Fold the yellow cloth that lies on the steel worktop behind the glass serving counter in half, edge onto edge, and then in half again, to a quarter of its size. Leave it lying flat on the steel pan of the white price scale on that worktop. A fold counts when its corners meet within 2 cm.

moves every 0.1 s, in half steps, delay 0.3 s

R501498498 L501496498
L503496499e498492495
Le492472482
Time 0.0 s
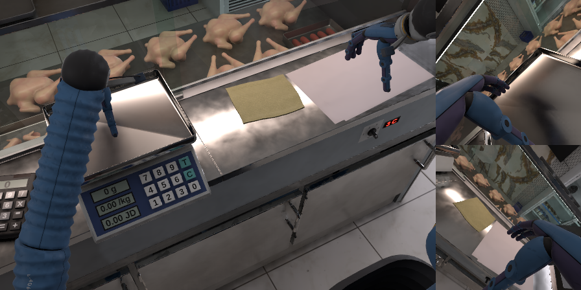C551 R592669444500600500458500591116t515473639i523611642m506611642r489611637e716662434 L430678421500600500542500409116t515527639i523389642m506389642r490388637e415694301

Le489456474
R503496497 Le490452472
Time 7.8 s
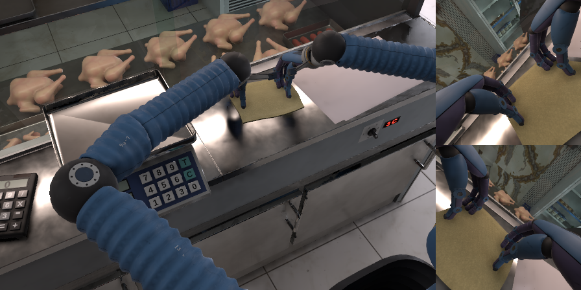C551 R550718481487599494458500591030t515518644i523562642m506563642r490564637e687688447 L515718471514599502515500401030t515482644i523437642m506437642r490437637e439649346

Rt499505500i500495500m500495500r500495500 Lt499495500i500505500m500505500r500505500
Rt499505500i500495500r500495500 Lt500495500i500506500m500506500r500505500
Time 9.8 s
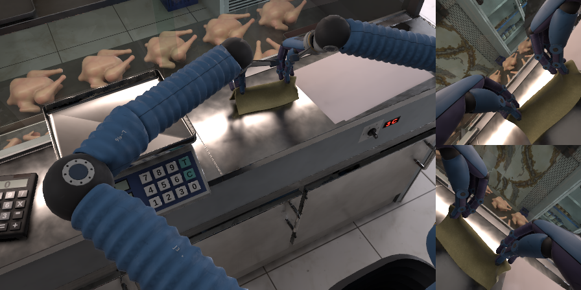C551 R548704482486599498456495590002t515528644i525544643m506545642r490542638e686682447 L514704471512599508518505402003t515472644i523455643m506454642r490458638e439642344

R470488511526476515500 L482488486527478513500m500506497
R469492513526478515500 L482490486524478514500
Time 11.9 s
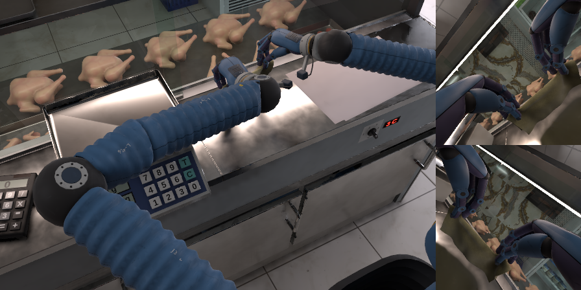C551 R533698488457586529435448556001t516529645i525544644m506545642r490542638e691691445 L506698466479586547544552426002t514471644i523454643m506453643r490458638e438639340

R542520450500500500500e542516480 L540522449
R540524449e542516480 L539524451
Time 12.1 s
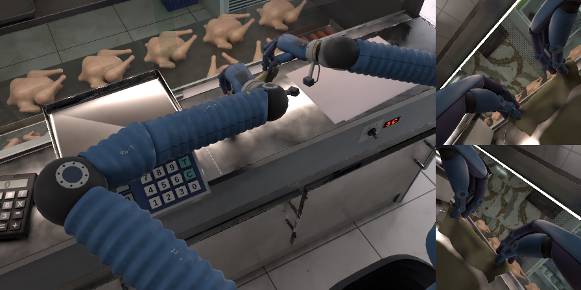C551 R537700483457585530435447555001t516529645i525544644m506545642r490542638e696692444 L510700461478585548543553427002t514471644i523454643m506453643r490458638e438639340

R539528451497500497500e538510481 L537526452499498497500
R537530452e538510481 L537530452497498497500
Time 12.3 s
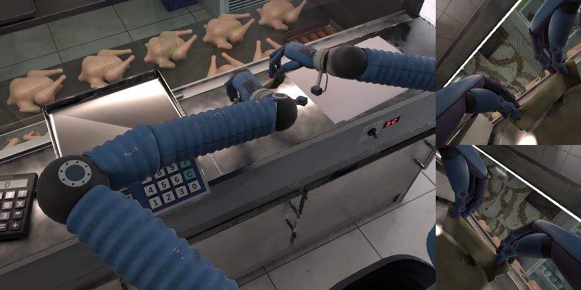C551 R543703477456584531436446555001t516529645i525544644m506545642r490542638e703695440 L516703454477584549543554427002t514471644i523454643m506453643r490458638e439640342

R538530455497500497500 L538530453496500499500
R538532455 L536532454e511514522
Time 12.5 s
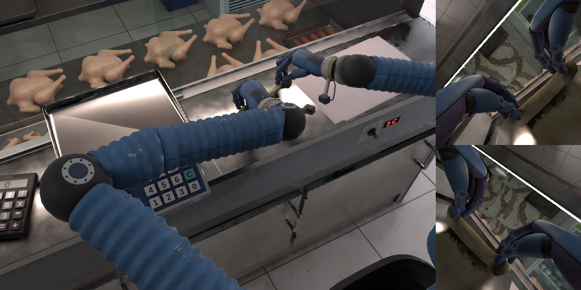C551 R546705473456584531436446555001t516529645i525544644m506545642r490542638e706695439 L519705450477584549543553427002t514471644i523454643m506453643r490458638e439640343

R531526461 L532526459e511514522
R524518467 L524518467e509510516
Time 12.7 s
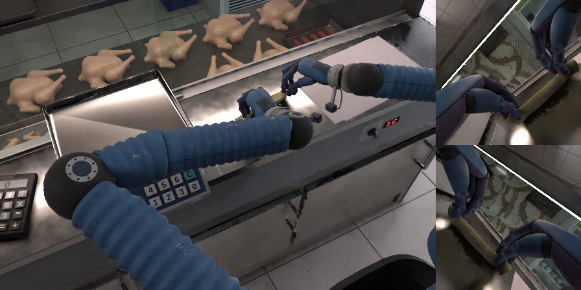C551 R551709467457585530435448556001t516529645i525544644m506545642r490542638e712697436 L524709444478585548544552427002t514471644i523454643m506453643r490458638e441642346

R516508476 L516510476
R511512483 L511512483498500499500
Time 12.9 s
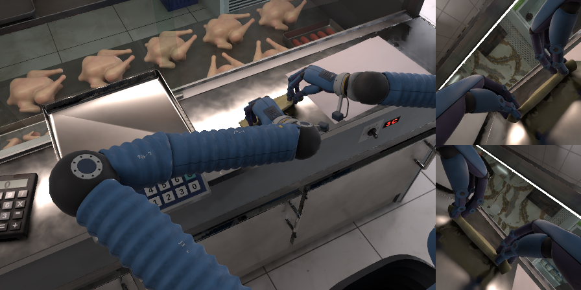C551 R554712463457586529435449556001t516529645i525544644m506545642r490542638e714697435 L527712441478585547544552427002t514471644i523454643m506453643r490458638e441643347

R505496493 L506498491
hold
